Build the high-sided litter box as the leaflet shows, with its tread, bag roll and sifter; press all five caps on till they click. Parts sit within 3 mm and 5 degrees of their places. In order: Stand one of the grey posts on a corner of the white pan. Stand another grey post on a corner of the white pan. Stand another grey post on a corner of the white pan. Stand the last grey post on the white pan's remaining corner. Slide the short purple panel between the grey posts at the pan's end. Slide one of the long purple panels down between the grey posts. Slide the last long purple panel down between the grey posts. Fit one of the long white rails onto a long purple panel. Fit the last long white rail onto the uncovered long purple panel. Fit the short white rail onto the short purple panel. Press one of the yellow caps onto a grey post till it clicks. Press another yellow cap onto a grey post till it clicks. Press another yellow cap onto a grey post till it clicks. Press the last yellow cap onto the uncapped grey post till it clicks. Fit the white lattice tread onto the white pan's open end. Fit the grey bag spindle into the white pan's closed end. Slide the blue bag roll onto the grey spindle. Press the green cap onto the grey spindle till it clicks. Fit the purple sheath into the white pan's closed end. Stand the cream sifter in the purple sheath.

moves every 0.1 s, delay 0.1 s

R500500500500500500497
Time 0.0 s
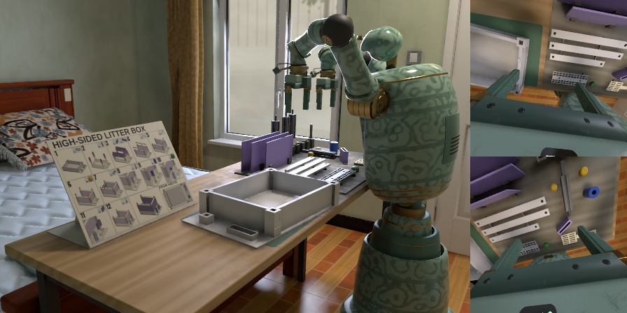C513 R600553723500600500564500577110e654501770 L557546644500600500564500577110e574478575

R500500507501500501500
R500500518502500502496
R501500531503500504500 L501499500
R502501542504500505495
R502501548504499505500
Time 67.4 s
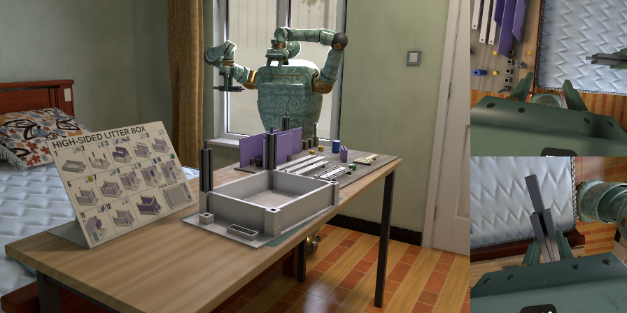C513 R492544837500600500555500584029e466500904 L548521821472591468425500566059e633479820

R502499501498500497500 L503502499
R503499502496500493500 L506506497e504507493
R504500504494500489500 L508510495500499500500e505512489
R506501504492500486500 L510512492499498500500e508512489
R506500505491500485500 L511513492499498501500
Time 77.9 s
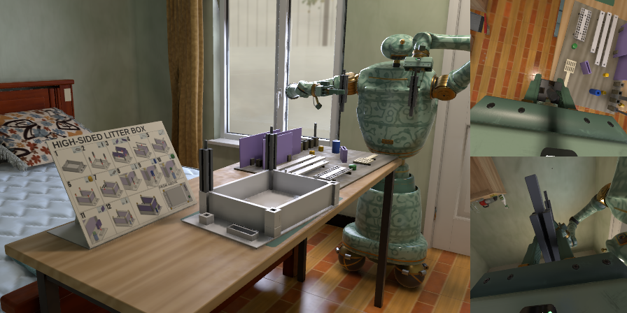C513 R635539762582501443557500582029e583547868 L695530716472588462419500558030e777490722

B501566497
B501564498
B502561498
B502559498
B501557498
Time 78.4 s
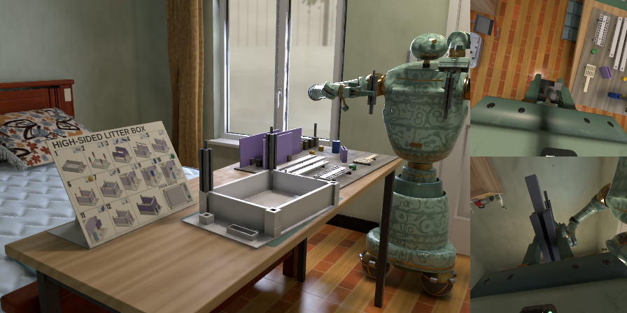C513 R663539742581501442558500581029e613547848 L723530696472588462419500559030e805490701

B501555498
B501553498
B501550498
B501546498
B501543498
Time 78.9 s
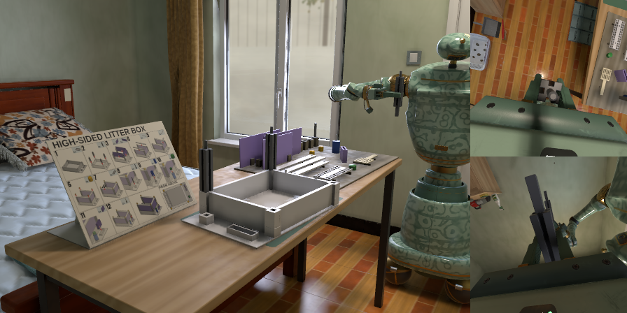C513 R686539726581501441559500581029e637547832 L745530679472588462419500559030e828490683

B501540499
B501536499
B501533499
B501529499
B501525499
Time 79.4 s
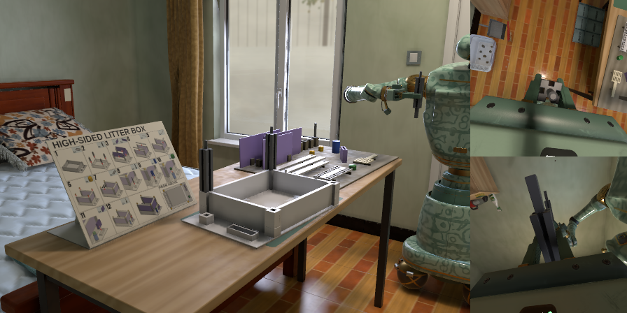C513 R702539714581501441559500581029e654547820 L761530667472588462420500560030e845490670

B500521499
B500517499
B500513500
B500509500
B500505500
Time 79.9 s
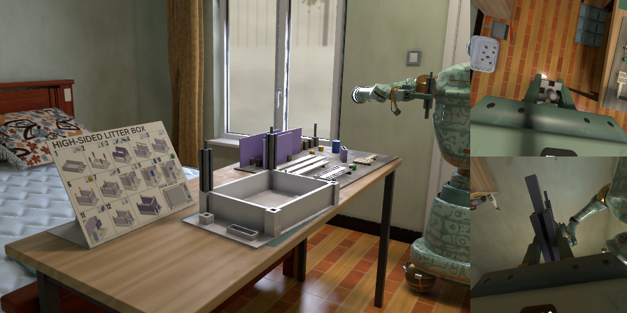C513 R710539709581501441559500581029e663547814 L769530661472588462420500560030e853490663

hold
B501501499
B503502498
B504503497
B505503495
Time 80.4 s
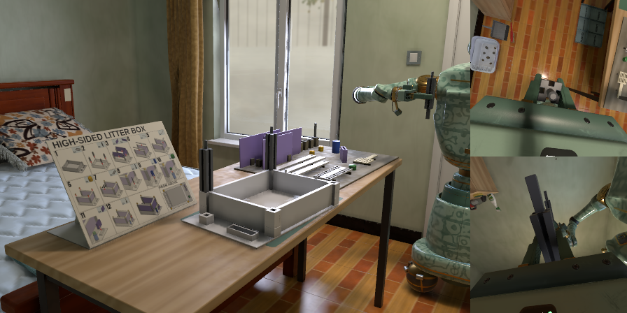C513 R710539708580501440560500580029e664547813 L769530660471588462420500560030e854490662

B506504494
B507506494
B508507493
B510508491
B511509490
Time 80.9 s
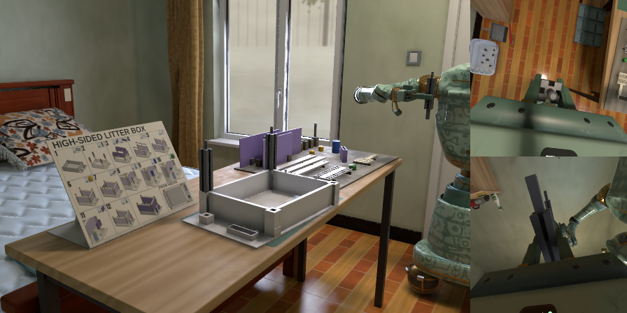C513 R709539705579501438562500579029e665547811 L766530656471588463422500562030e851490656

B512509489
B513510488
B514511487
B515512486
B516513485
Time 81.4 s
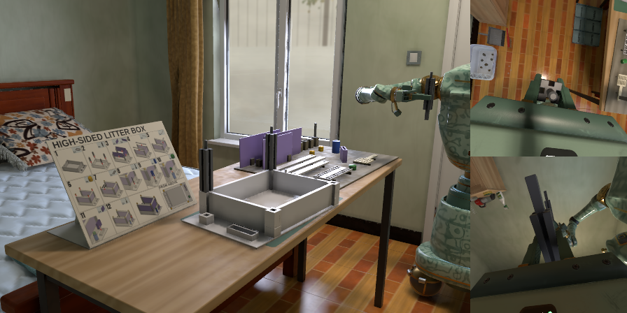C513 R705539700576501435565500576029e667547809 L761530649469588465425500566030e846490645

B518514485
B519515484
B519515482
B520516481
B521517481
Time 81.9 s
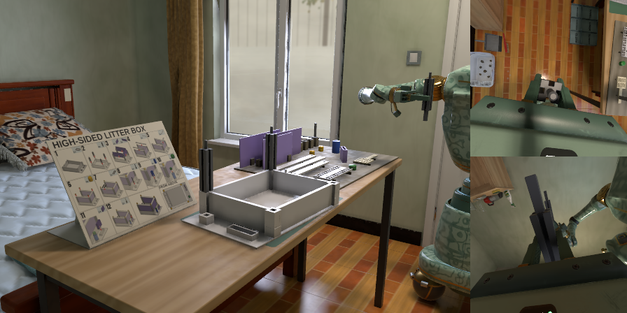C513 R701539694572501431569500572029e670547805 L754530640467588467428500570030e838490630

B522517481
B523518480
B524519479
B524519478
B525519477
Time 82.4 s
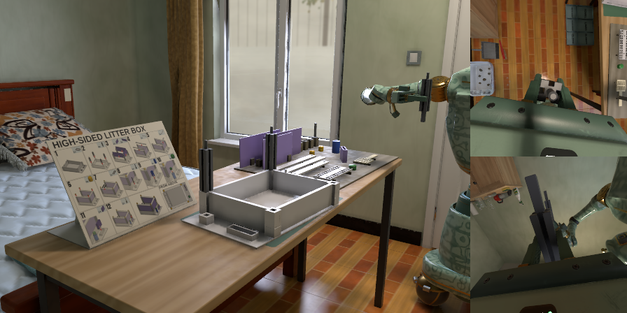C513 R696539687567501425575500567029e672547799 L744530628465588469434500575030e827490612

B526519478
B527521477
B527521476
B527521476
B527522475
